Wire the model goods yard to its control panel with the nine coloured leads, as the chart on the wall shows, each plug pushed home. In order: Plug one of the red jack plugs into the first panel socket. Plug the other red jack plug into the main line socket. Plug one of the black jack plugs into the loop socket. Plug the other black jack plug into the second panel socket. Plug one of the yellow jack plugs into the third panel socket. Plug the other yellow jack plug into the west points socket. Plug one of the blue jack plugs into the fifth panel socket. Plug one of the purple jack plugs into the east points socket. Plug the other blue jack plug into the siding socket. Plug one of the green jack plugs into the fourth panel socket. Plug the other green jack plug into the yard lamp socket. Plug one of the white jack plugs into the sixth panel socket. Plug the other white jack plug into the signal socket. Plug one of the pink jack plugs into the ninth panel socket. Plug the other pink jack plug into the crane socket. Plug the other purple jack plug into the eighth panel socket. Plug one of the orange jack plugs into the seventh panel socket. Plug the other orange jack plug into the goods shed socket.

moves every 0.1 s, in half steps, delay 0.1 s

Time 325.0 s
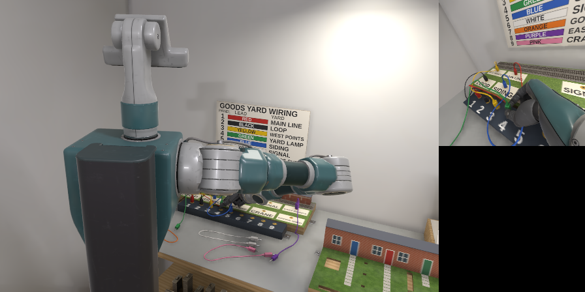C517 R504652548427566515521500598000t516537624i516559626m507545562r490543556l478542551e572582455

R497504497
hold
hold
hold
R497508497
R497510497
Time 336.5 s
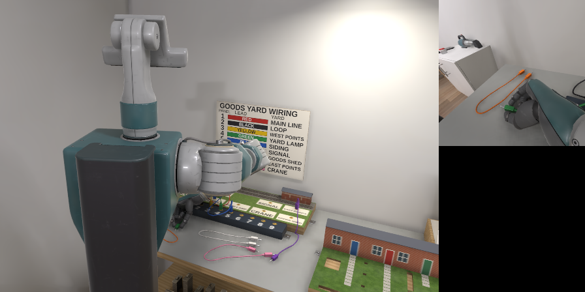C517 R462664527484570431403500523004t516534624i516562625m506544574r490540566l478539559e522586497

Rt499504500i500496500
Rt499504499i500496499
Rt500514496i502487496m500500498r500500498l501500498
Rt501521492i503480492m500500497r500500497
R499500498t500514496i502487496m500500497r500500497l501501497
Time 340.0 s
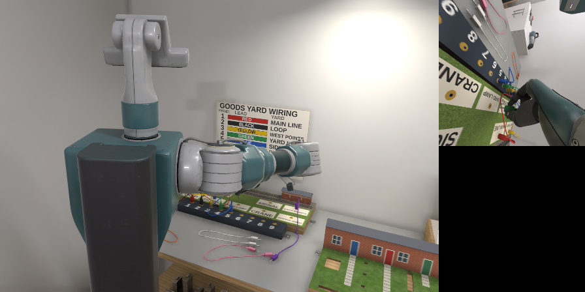C517 R521645559453571552425500433000t515537624i516559626m506545563r490543556l478542551e557579477

hold
hold
hold
hold
hold
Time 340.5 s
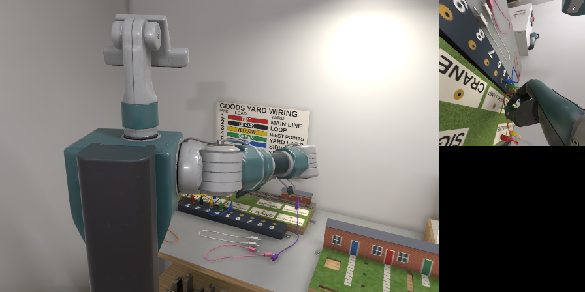C517 R521647559452571552426500433000t515537624i517559626m506545563r490543556l478542551e556581477

hold
hold
R500504500496500506500t503513496i501486495
R503508501489500511500i501487495
R501512502489500511500t503512496
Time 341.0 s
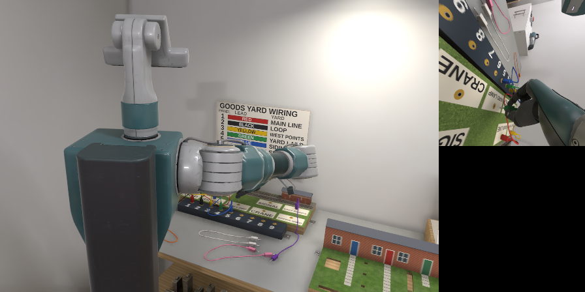C517 R521647559451571552426498433000t515537624i517559626m506545563r490543556l478542551e555582478

R498510501493500509500t502512496i501488496
R497510499
R499510496i501489496
R499506496
R498504494
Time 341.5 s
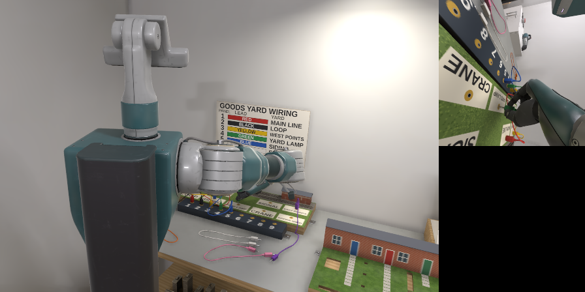C517 R522651560447570547426489433000t516537625i516559626m506545563r490543556l478542551e548587482

R496502495
R496502495t501511497
hold
R500500496
R500502496
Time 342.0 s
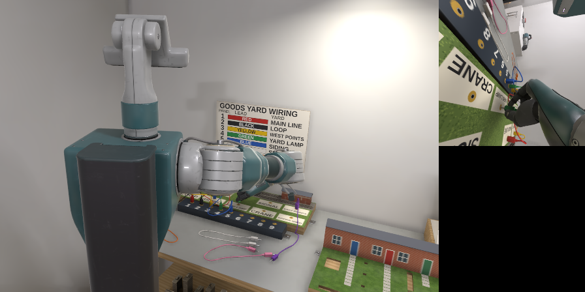C517 R522652559447570547426489433000t515537625i516559626m506545563r490543556l478542551e548587482

R497502497
R494500496t502513495i502488496
Rt502515495i502486496
Rt503517494i503484494
Rt503518493i503481493
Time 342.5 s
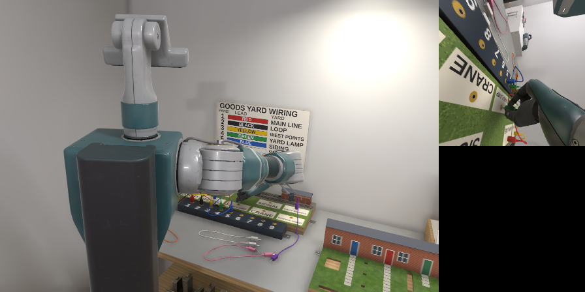C517 R522652559447570547426489433000t515537624i516559626m506545563r490543556l478542551e548588483

Rt504520492i504479491
R497500497t504523491i505477490
R499506496t504524490i505476489
R499512496
R497514497
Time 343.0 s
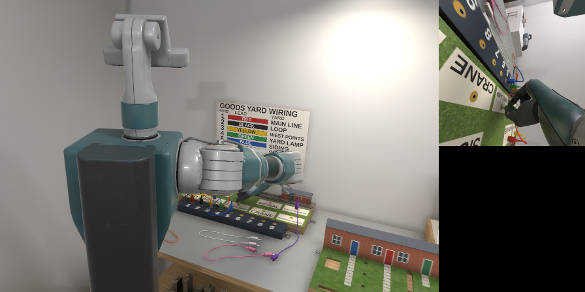C517 R522653559447570547426489433000t515538624i516558626m506545563r490543556l478542551e547588483

R497516497
R499518496
R499520496
R497516499
hold
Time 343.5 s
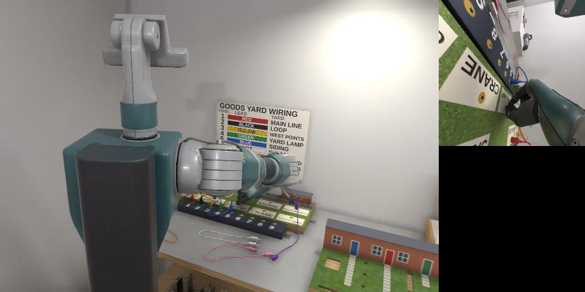C517 R522655559446570547427489433000t513539624i515559626m506545563r490543556l478542551e544591484

hold
R497506499t505517494i503481493
R497502499t502506498i501493498
R497500499t500499500i500501500
Ri500501500
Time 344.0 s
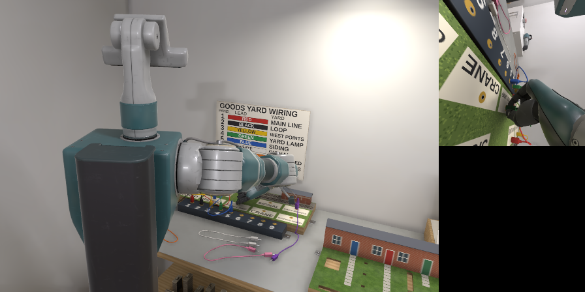C517 R522655559446570547427489433000t513539624i515560626m506545563r490543556l478542551e543591485

Rt500498500i500501500
Rt500497500i500501499
Rt500493500i499504499m500500502r500499501l500499501
Rt501491500i499506499m500501504r500499502
Rt502493501i500505500m500499505r500498506l501498505
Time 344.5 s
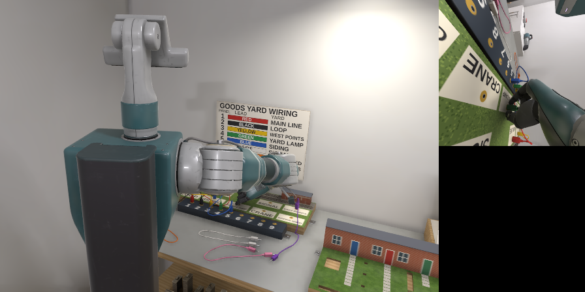C517 R522656560447570547426489433005t512535624i515564626m506545563r490543556l478542551e544591484

Ri500501500m500498507r500499504l501499503
R495498493t502497500i500498500r500497504l501498504
R494498491t503497500m500501503r500498503l500499504
Rm500500502r500499503
Ri500499500m500500502l500500503
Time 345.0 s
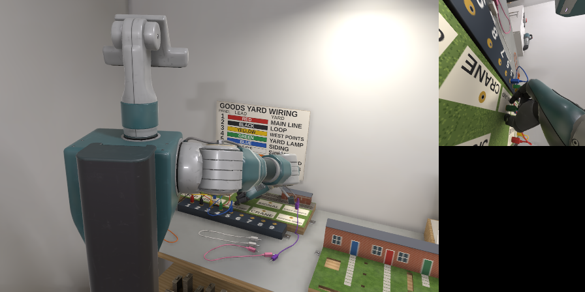C517 R522656559447570547426489433013t513527624i515567625m506544571r490539562l479539557e545590484

Rt503499500m500500502r500500502
Rm500500502r500500502
R500494494t504499501r500501501
R506488489r500501501
R513476480t503500501
R519460471497500499500t500501500
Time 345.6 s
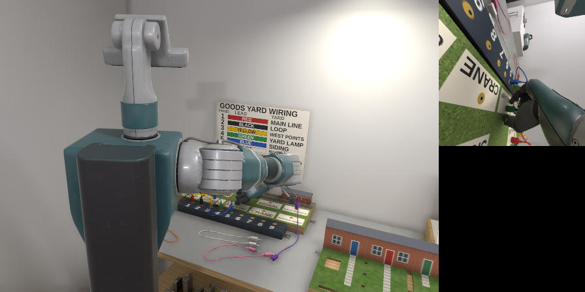C517 R523655558447570547426489433014t517526625i515567625m507543574r491540566l479539560e547589482

R520444464493496494500t498501500e545450474
R515436456486490486500
R505434453480486478500
R494444453473482470500
R486460454469480465500
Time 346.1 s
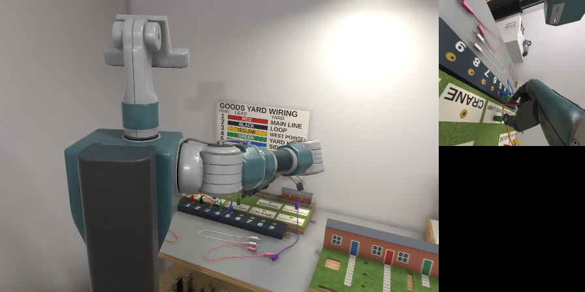C517 R527641549452579538429490430013t516527625i515567625m507543574r491540566l479539560e560575475

R483478457469478460500
R486490458471478458500
R486496458471478458500
R486496458472478457500
R485496461474480456500
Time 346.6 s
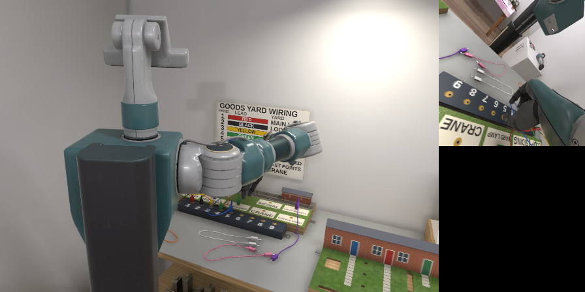C517 R526637536480598507441493420013t515527625i515567625m507543574r491540566l479539560e556564480

R485496461476480456500
R484498459476480456500
R483502457477482453500e453484534
R482506455481482452500e452484532
R482516455482482453500
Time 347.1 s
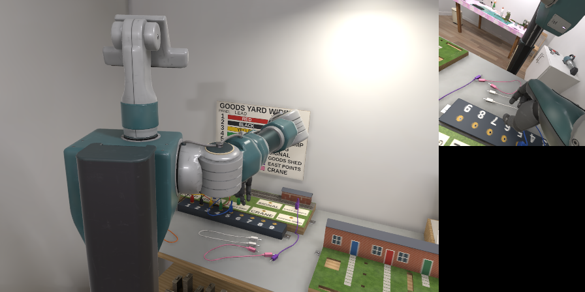C517 R524636525522596485454496411013t515527625i515567625m507543574r491540566l479539560e546558487

R484534455484482453500
R485552456485482456500
R485566461488486464500
R488562470493490472500
R492544480498494484500
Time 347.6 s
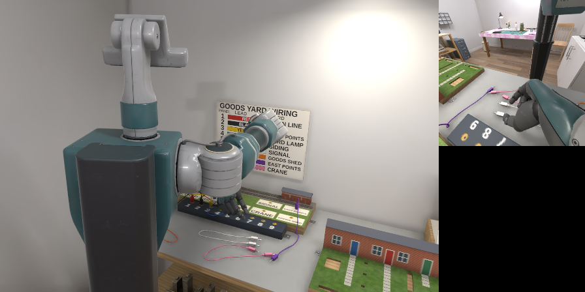C517 R522646514561576479468499405013t515527625i515567625m507543574r491540566l479539560e532563495

R496522489499498492500
R498508494
hold
hold
hold
hold
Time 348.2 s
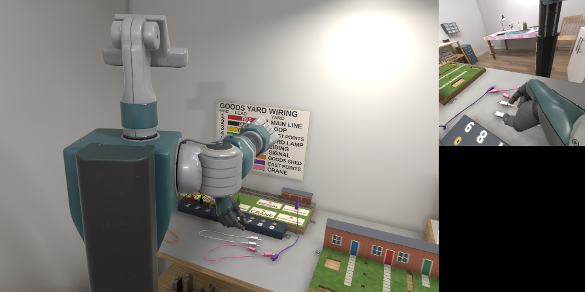C517 R521653511568570479471500404013t515527625i515567625m507543574r491540566l479539560e528568497

R500500500
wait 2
R497500499
hold
R499500498
R507506495500498500500
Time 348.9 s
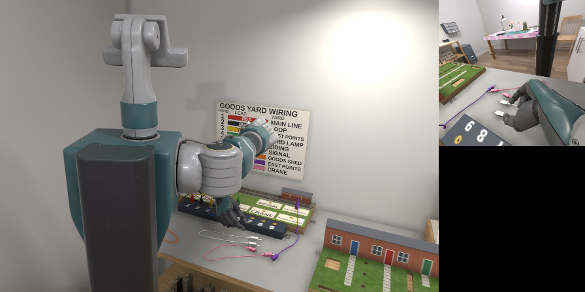C517 R521653511568571479471500404013t515527625i515567625m507543574r491540566l479539560e528568497

R516514492500496500500
R525526488500492500500e520526490
R533534485500490500500
R531534486500492500500
R520528490500494500500
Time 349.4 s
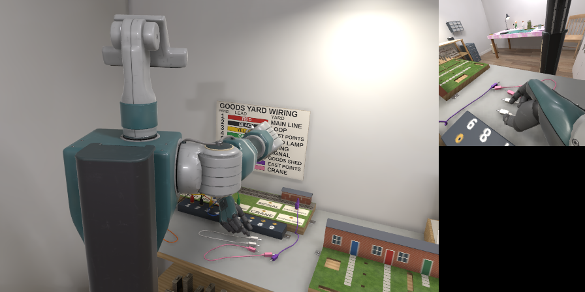C517 R527659509569571483476500403013t515527625i515567625m507543574r491540566l479539560e531572495

R507520495
R501514497
hold
hold
Rt499501499
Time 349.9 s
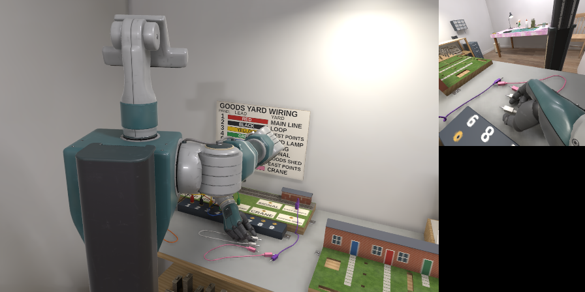C517 R530664509569571484478499402013t516527625i515566625m507543574r491540566l479539560e532575495

hold
Rt499504499i500498500
Rt499504500i500495500
R497502499
Rt500503500i501495500
Rt499504500i500495500
Ri501495500
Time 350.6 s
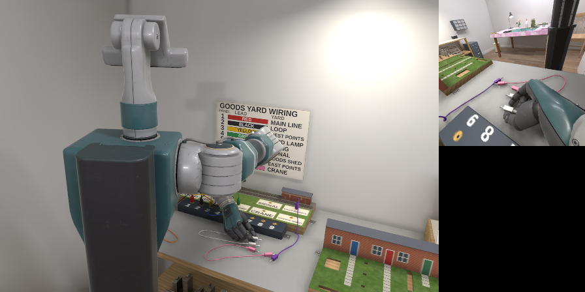C517 R530664509569571484478500402007t516531624i515562626m506543574r491540566l479539560e531575495

Rt499504500i501495500
Rt499505500i501494500
Rt499504499i500496499
Rt500511496i502488495m500500498r500500498l500501498
Rt500519492i503481491m500500497r500500497l501500497
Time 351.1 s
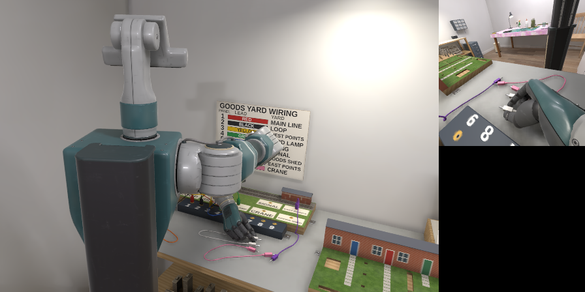C517 R530664509569571484478500402002t517534625i516557627m506543574r491540566l479539560e531575495

Rt501521492i504480491m500500497l501501497
R499500496t501522492m500500497r500500497l501501497
Rm500500497r500500497
Rm500500497l500500498
Rm500500497r499500497l500500498
hold
R499492498m500500497r500501497l500501498
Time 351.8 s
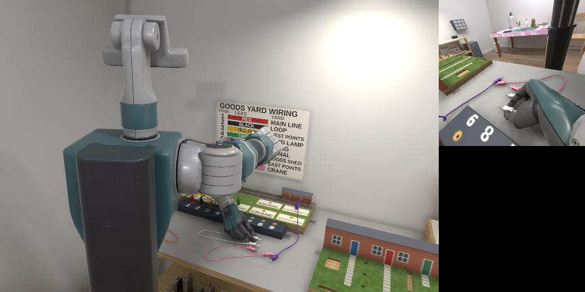C517 R530664509569571484478500402000t517535624i516556625m507544568r490540560l479540554e531575495

R499482498501500502500
R497460503503502507500t500515495i502486495m500500497r500501498l500501498
R495438510503502514500t500509497i502491497
R497420519506504526500i502491497m500501498r499501499
R498408522509504533500
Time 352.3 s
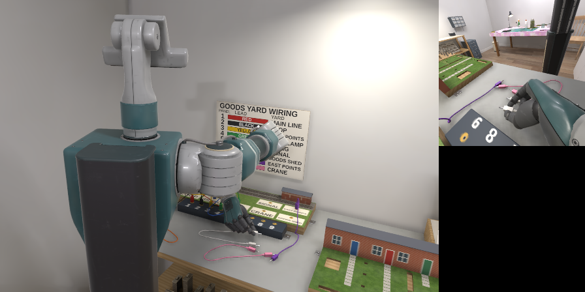C517 R530656510565575485478500403001t516535624i516557626m507544564r490541557l478541551e536569494

R498408527511506539500t501512497i501488496r500502499
R494418528511506543500t501514496i501486495
R495440530511506545500t502516495i503484494
R498462527514506546500t502518493i503482492
R499482526515506548500t502520492i503480491
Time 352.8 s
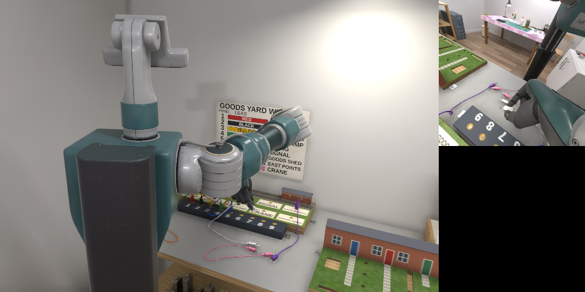C517 R528636518532594491473500404001t516535624i516557626m507545563r490543556l478541551e550556484

R501492525515506548500t502514495i502486494
R501498523515506548500t501508497i500490496
R498502522516508547500t504508498i495490496e527516475
R496502523519508548500i499490497e525518475
R496502523519506548500t504510497i500491497e522530479
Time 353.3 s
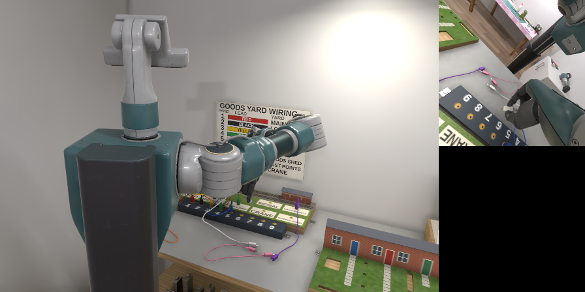C517 R526634525488599504467500406001t515535624i517556625m507545563r490543556l478541551e559559476

R498506522519506548500
R497512525518506547500
R498526527519506544500t501509497
R496542527518506540500t500510497i502489496
R495550521514504531500t500512496i502487495
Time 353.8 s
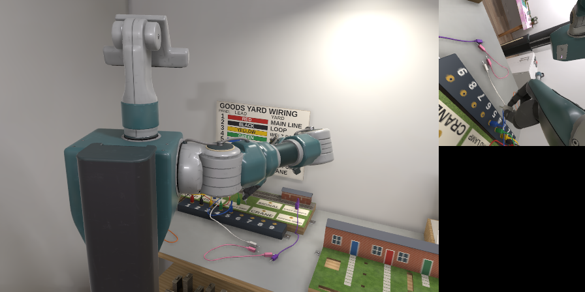C517 R524636533448583522462500408001t518535624i516557626m507545563r490543556l478541551e563569472

R493550516510504520500t500510497i502489496
R494536507506502510500t501512496i502487495
R496522501t501509498i502490497
R497508499500500500500
hold
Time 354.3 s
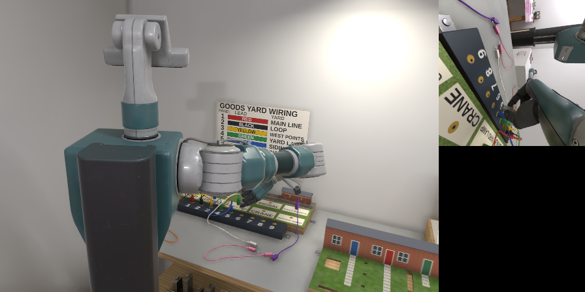C517 R523647538435570529459500409001t517535624i516557626m507545563r490543556l478541551e560579474

hold
hold
Rt500512496i501488495
Ri502487495
Rt501514495i502486495
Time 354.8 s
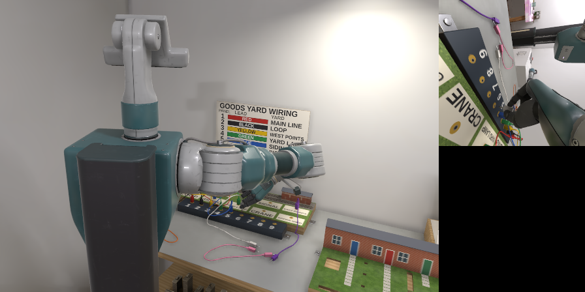C517 R523647538435571529459500409001t517535624i516557626m507545563r490543556l478541551e560579474

hold
hold
R498506494505500502500t501512496
R500514494508500503500
R500516494t500511497i502487496
